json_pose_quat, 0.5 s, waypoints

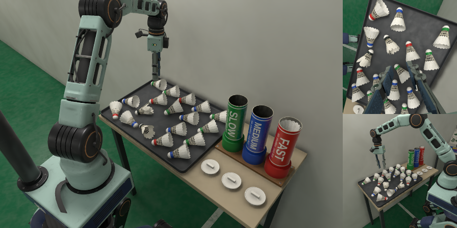R 562 142 204, -13 2 -99, 89 45 -11, 36. Camera -214 -517 845, 60 46 -66, 56 -82 -6
{"arm": {"position": [0.562, 0.142, 0.204], "rotation": [0.064, -0.523, -0.850, 0.025], "gripper": 0.036}}

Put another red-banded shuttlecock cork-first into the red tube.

{"arm": {"position": [0.569, 0.195, 0.126], "rotation": [0.099, -0.518, -0.849, -0.003]}}
